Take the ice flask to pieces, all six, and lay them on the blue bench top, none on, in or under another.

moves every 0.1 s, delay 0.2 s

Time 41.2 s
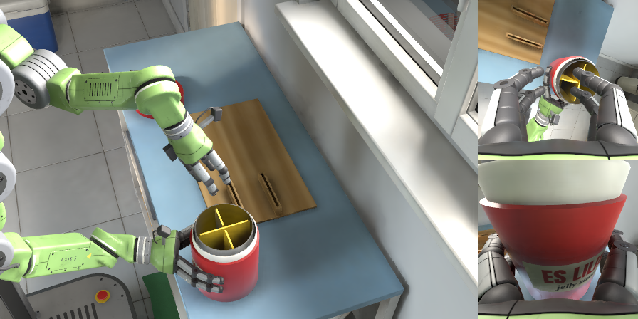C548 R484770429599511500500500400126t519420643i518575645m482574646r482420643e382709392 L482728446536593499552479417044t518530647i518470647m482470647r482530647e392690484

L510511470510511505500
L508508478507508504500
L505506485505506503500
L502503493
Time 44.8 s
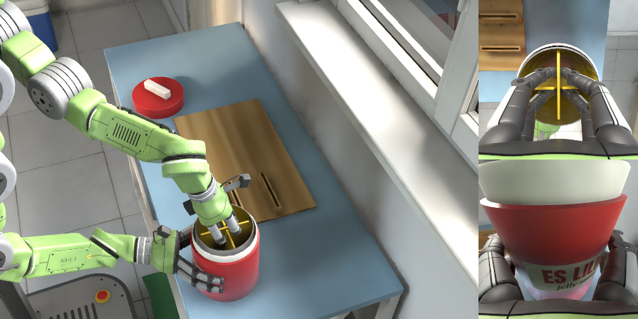C548 R485770429599511501501500400126t519420643i518575645m482574646r482421643e382709392 L490747430529595510531500405001t518508647i518491648m482492648r482510647e408683468

Lt500479487i500532479m500532479r500469480
Lt500476485i500533477m500533477r500467477
Rm500457506r500544509 L499498500i500533478r500467479
L499489500t500478486r500468479
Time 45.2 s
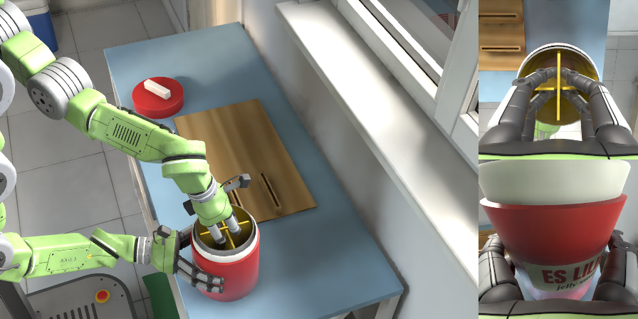C548 R485770429599511501501500400126t519420643i518575645m482574646r482421643e382709392 L490747430529595510531500405000t518507646i518493646m482494646r482508646e408683468

L499478500
L499467500t500478487
L498460501
L499453501
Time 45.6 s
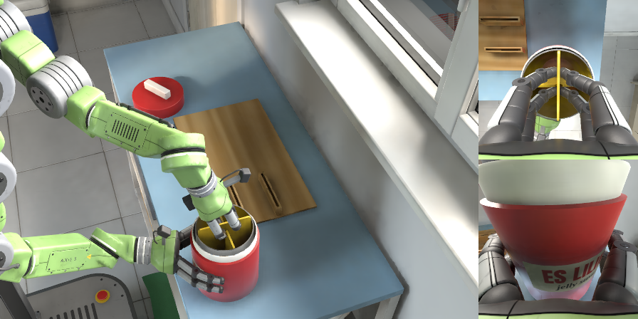C548 R485770429599511501501500400126t519420643i518575645m482574646r482421643e382709392 L490742430529595509531500405000t518507646i518493646m482494646r482507646e408682468

L499450501
L499450500
L499454500
L499462500
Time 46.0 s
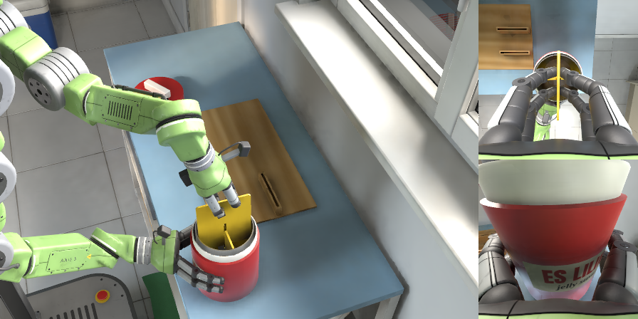C548 R485770429599511501501500400126t519420643i518575645m482574646r482421643e382709392 L490723430530595509531500405000t518507646i518493646m482494646r482507646e408677468

L499471501
L499483501
hold
hold
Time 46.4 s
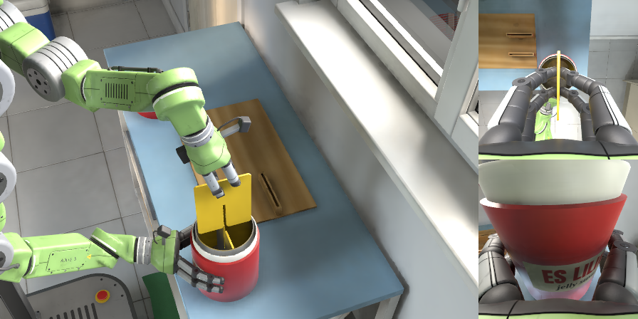C548 R485770429599511501501500400126t519420643i518575645m482574646r482421643e382709392 L490708430529595509531500405000t518507646i518493646m482494646r482507646e410670466

hold
Ri500460507r500545509 L499499513500498499500
L500499527500495499500
L500499540499493499500
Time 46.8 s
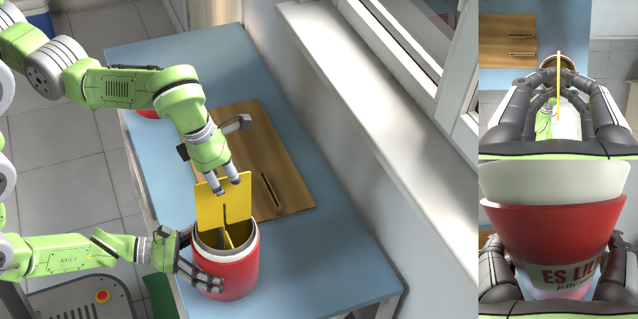C548 R485770429599511501501500400126t519420643i518575645m482574646r482421643e382709392 L490708430529595510531500405000t518507646i518493646m482494646r482507646e410669466

L501499548499492499500
L501500553500491499500
L501499556500490499500
L501499557500490498500
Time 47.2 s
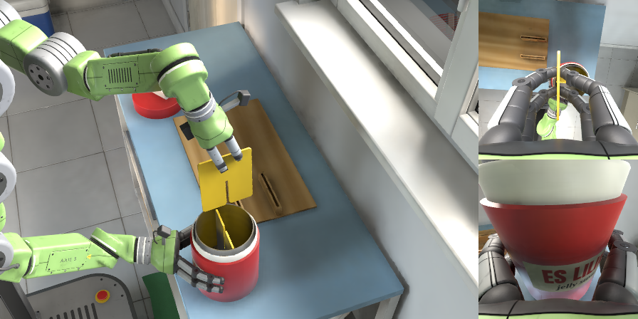C548 R485770429599511501501500400126t519420643i518575645m482574646r482421643e382709392 L491708447530595511540498408000t518507646i518493646m482494646r482507646e408673474

L501500557500490498500
L501500557500490498500
L501499557500490498500
L501499557500490498500
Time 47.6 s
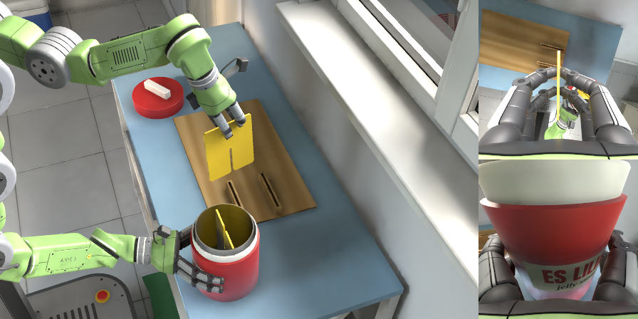C548 R485770429599511501501500400126t519420643i518575645m482574646r482421643e382709392 L492708471531594515553496415000t518507646i518493646m482494646r482507646e404676484

L501500556500490498500
L501501557500490498500
L501503556500489497500
L501507556500487497500
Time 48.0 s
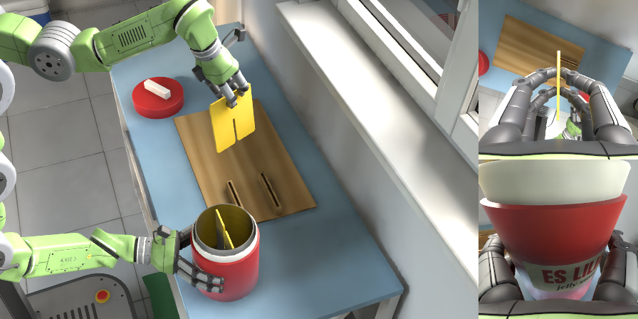C548 R485770429599511501501500400126t519420643i518575645m482574646r482421643e382709392 L492708494531593518564494423000t518507646i518493646m482494646r482507646e402679492

L501510555499486496500
L501514554499485495500e498507516
L500518553499484495500e496507515
L500522551499483494500
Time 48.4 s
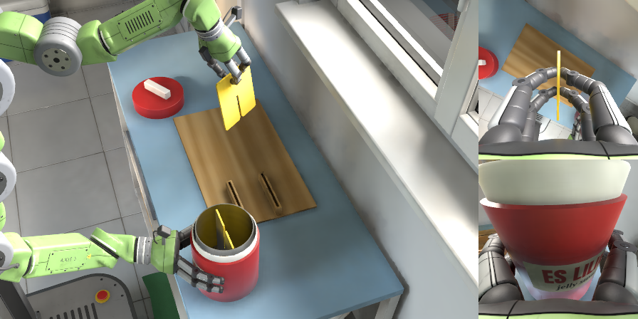C548 R485770429599511501501500400126t519420643i518575645m482574646r482421643e382709392 L493712518531592522577489437000t518507646i518493646m482494646r482507646e402681500

L501524550499482494500
L501525548499481493500
L501526547499481493500
L500527547499482492500
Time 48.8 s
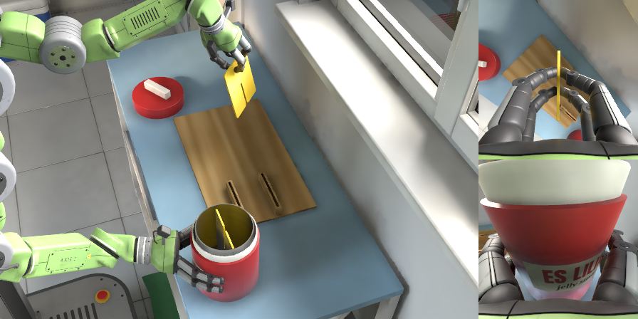C548 R485770429599511501501500400126t519420643i518575645m482574646r482421643e382709391 L494721539532590529589482458000t518507646i518493646m482494646r482507646e401685506

L501527547499482492500
L500527547498482491500
L501526547498482491500
L501526547499482491500
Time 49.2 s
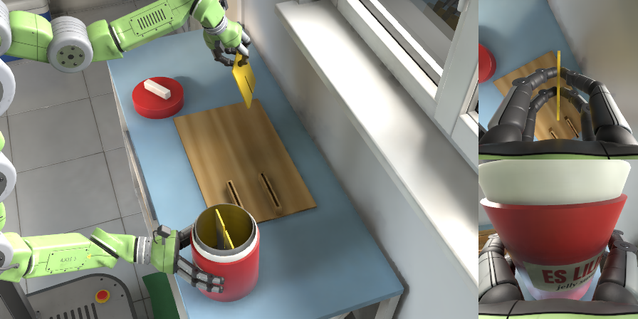C548 R485770429599511501501500400126t519420643i518575645m482574646r482421643e382709391 L494732559532588535594472483000t518507646i518493646m482494646r482507646e402689512

L501526547499483491500
L501526546499483490500
L501525544499484490500
L501522539499486491500
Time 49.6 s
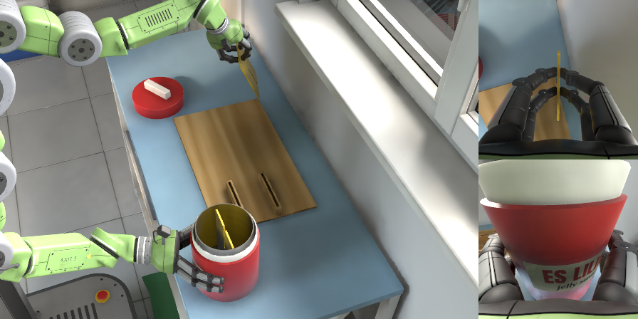C548 R485770429599511501501500400126t519420643i518575645m482574646r482421643e382709391 L495744579533585541592461507000t518507646i518493646m482494646r482507646e404690519

L500518532499488492500
L500515525499490494500
L500513519499493495500
Rt500525507i500461506r500546508 L501513513500495496500
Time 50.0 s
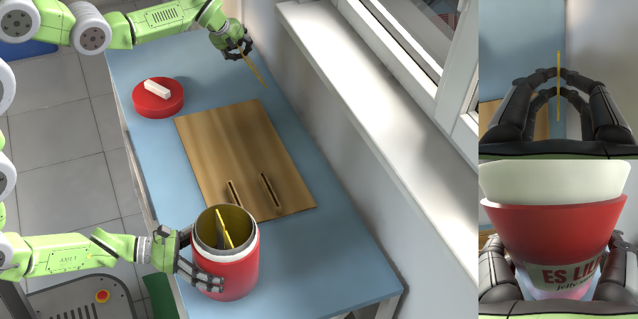C548 R485770429599511501501500400126t519420643i518575645m482574646r482421643e382709391 L495753595534582546583451526000t518507646i518493646m482494646r482507646e408688526

L500515509500496497500
L499515505
L499513502
L499508500
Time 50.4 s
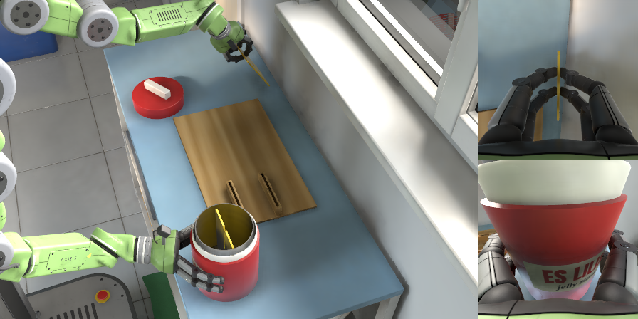C548 R485770429599511501501500400126t518420643i518575645m482574646r482421643e382709391 L496759601534581548579447532000t518507646i518493646m482494646r482507646e412686531

hold
hold
hold
hold
hold
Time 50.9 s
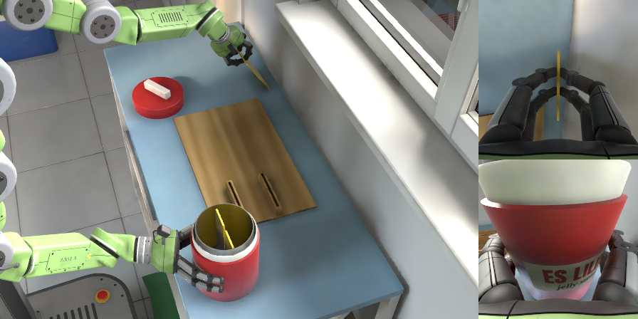C548 R485770429599511501501500400126t518421643i518575645m482574646r482421643e382709391 L496762602535581548579447532000t518507646i518493646m482494646r482507646e413685532

L499499498
hold
hold
L499498499
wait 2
L499501497t500488494i500518491m500518491r500483491
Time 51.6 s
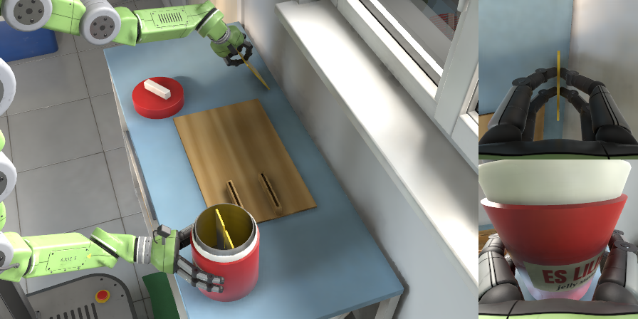C548 R485770429599511501501500400126t518421643i518575645m482574646r482421643e382709391 L496762601535581548579447532000t518507646i518493646m482494646r482507646e413685532

L497505495t500500499i500501500m500501500r500499500
L491513493t500501500i500499500m500499500r500501500
L484521492t500501500i500499500m500499500r500501500
L481526492t500501500i500499499m500499499r500501499
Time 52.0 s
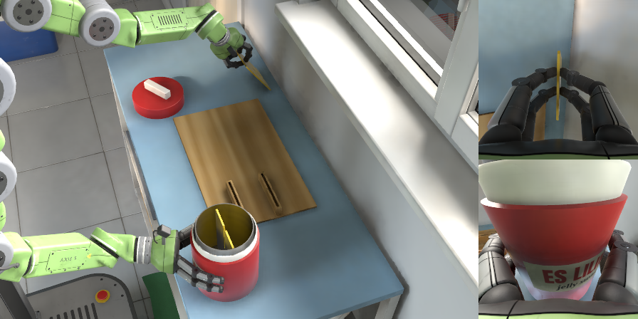C548 R485770429599511501501500400126t518421643i518575645m482574646r482421643e382709391 L495764600535581548579447532000t518508646i518492647m482493647r482509647e413686531

L484527494t500503500i500499499m500498499r500502500
L487528495t500510500i500492499m500490499r500509500
L490526496t500516500i500485498m500483499r500516500
L492518496t500516500i500479498m500480499r500521499
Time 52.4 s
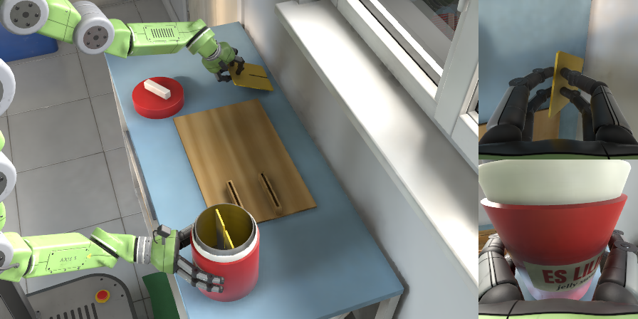C548 R485770429599511501501500400126t518421643i518575645m482574646r482421643e382709391 L489775597535581548579447532007t518511646i518488647m482489647r482511646e409690529

L493510497499500502500i500483498m500488500r500513500
L491505496498500503500t500504501i500494501m500496501r500505501
L490501496498500504500i500502502r500499501
L485501493498500506500i500504501
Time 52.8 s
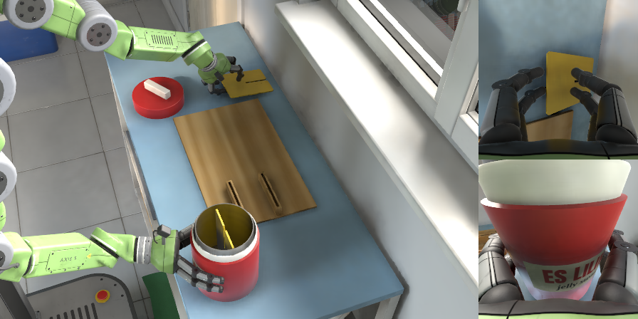C548 R485770429599511501501500400126t518421643i518575645m482574646r482421643e382709391 L486782596533582547580449533044t518528646i518468645m482471646r482530646e411689531

L485496494498500506500
L489487495
L496475495499500501500
L500470484498500500500
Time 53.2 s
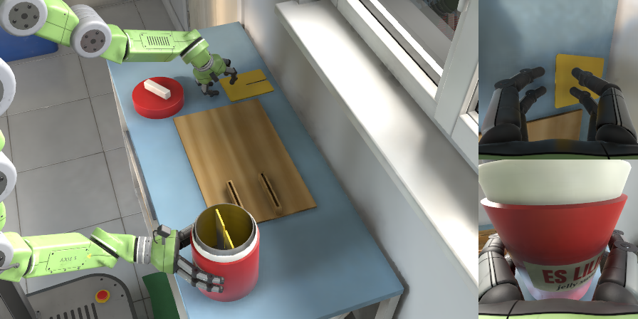C548 R485770429599511501501500400126t518421643i518575645m482574646r482421643e382709391 L480782594527585545583456534041t518528647i518471646m482472647r482528647e407692528

L501469471497501500500
L501474458496502500500
L502479452495502499500
L502482448495502499500
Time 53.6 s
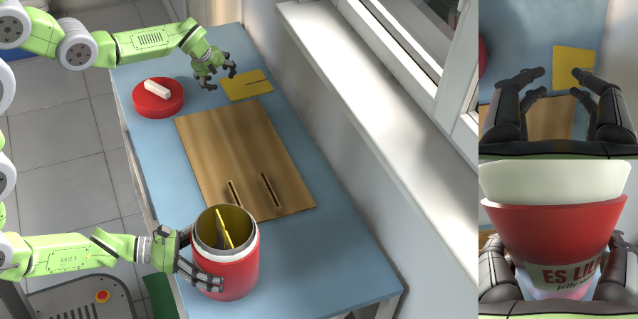C548 R485770429599511501501500400126t518421643i518575645m482574646r482421643e382709391 L480770585528586542583457534041t518528647i518472646m482472647r482528647e400696522

L502482447495503499500
L502482447494503499500
L502482448494502499500
L502482448494502499500
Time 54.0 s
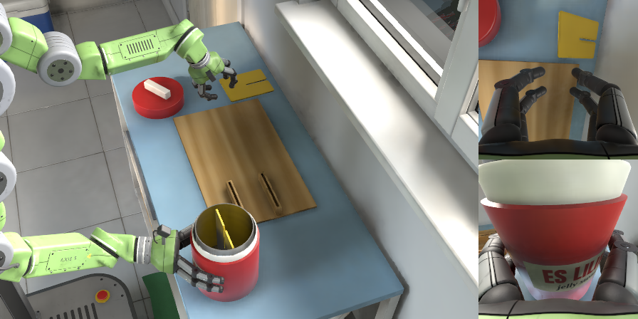C548 R485770429599511501501500400126t518421643i518575645m482574646r482421643e382709391 L481762564531589535584458534041t518528647i518472646m482472647r482528647e392699513

L502482447494503499500
L503482447494503499500
L503482447494503499500
L502482447494503499500
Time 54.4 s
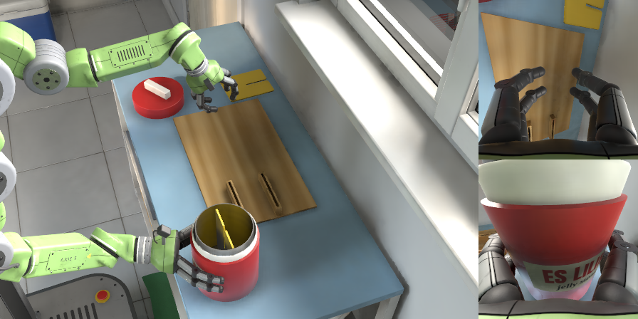C548 R485770429599511501501500400126t518421643i518575645m482574646r482421643e382709391 L483755542533590527584459535041t518528647i518472646m482472647r482528647e388700506

L502483447494503499500
L503483447494502499500
L503482447494502499500
L502482447494503498500
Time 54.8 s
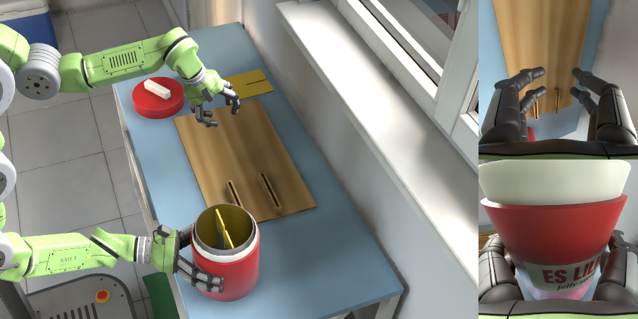C548 R485770429599511501501500400126t518421643i518575645m482574646r482421643e382709391 L484748520536591518585460535041t518528647i518472646m482472647r482528647e385700502

L502482447494503498500
L502482448495503499500
L502482448495503499500
L502482447494503499500
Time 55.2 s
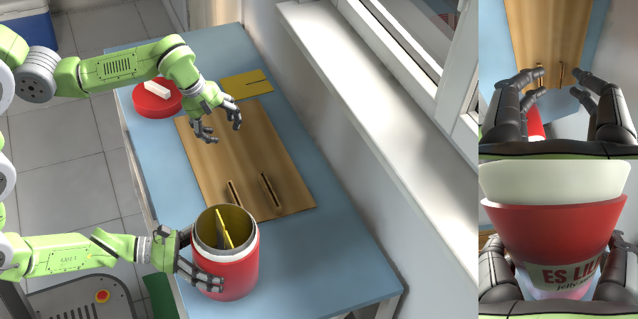C548 R485770429599511501501500400126t518421643i518575645m482574646r482421643e382709392 L485740498539592510585460535041t518528647i518472646m482472647r482528647e386698498

L502484447494502500500
L502487447494502502500
L502489446494503505500
L502493446494503507500
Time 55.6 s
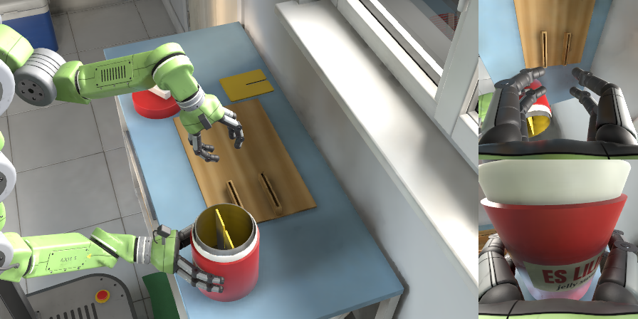C548 R485770429599511501501500400126t518421643i518575645m482574646r482421643e382709392 L487734476539592503586462535041t518528647i518472646m482472647r482528647e389696493

L503496446494503510500
L503500446494503512500
L503501447494503514500
L503503452494503513500
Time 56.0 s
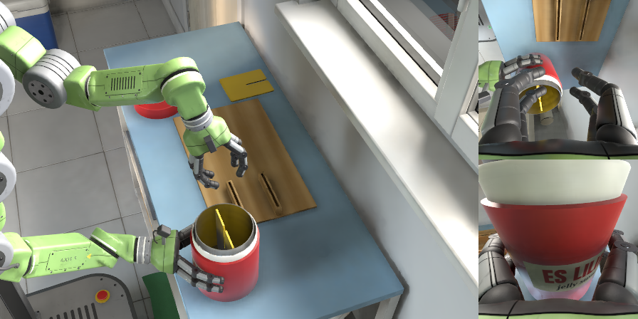C548 R485770429599511501501500400126t518420643i518575645m482574646r482421643e382709391 L488731453528596494591475534041t518528647i518472646m482472647r482528647e399691485

L502502458494502512500
L501502469495502509500
L500501478497502506500
L500501489498501503500
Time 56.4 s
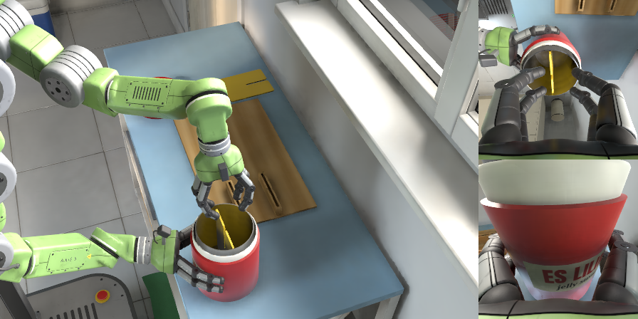C548 R485770429599511501501500400126t518420643i518575645m482574646r482421643e382709391 L489733433510599486595495532041t518528647i518472646m482472647r482528647e412682476

hold
hold
L498499501
L499500500t500496500i500502501m500503500r500497500
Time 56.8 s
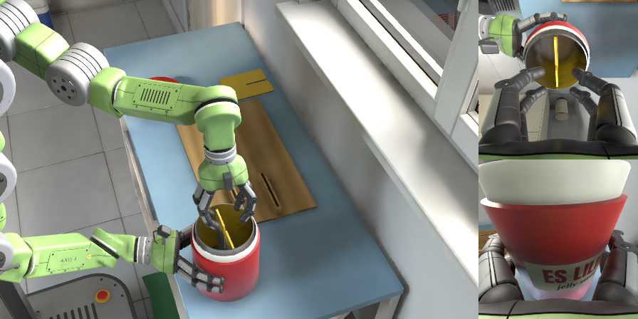C548 R485770429599511501501500400126t518421643i518575645m482574646r482421643e382709391 L490734429505599484595500531041t518528647i518472646m482472647r482528647e417678473

L499508500500499500500t500494500i500504501m500506500r500495500
L499517501i500505500r500495500
Rm500458506r500547508 L498522501500498500500t500498499i500503499m500502499r500498499
L499522501t500494498i500508498m500507498r500492498
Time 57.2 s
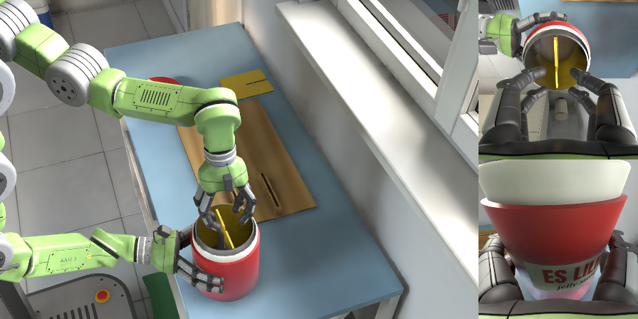C548 R485770429599511501501500400126t518420643i518575645m482574646r482421643e382709391 L490736429505599484595500531034t518524647i518474647m482476647r482525647e417679473

L499520501500498500500t500499500i500502500m500501500r500498500
L499516500t500501501
L499509500r500502501
hold
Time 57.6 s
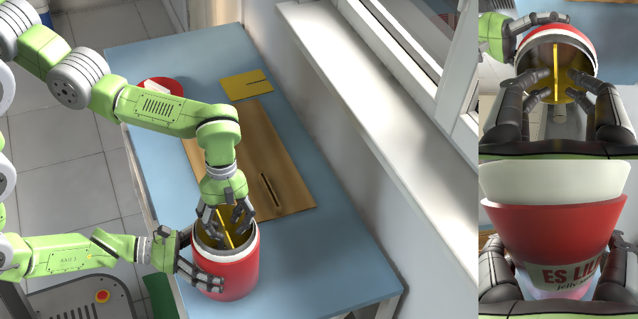C548 R485770429599511501501500400126t518421643i518575645m482574646r482421643e382709391 L490745429505599484594501534025t518520646i518479646m482480646r482520646e417681473

L498499501m500499500
hold
Lt500496500i500503500m500503500r500497500
Lt500494500i500505500m500505500r500495500
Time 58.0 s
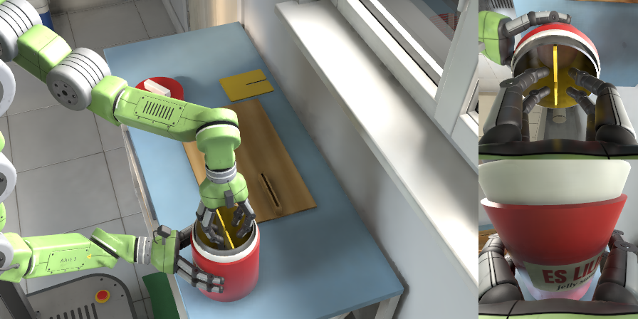C548 R485770429599511501501500400126t518421643i518575645m482574646r482421643e382709391 L490747429505599484594500534028t518522647i518478647m482478647r482522646e417681473

Lt500494500
Lt500494500i500505500m500505500r500495500
Lt500494500i500505500m500505500r500495500
Lt500494500i500505500m500505500r500495500
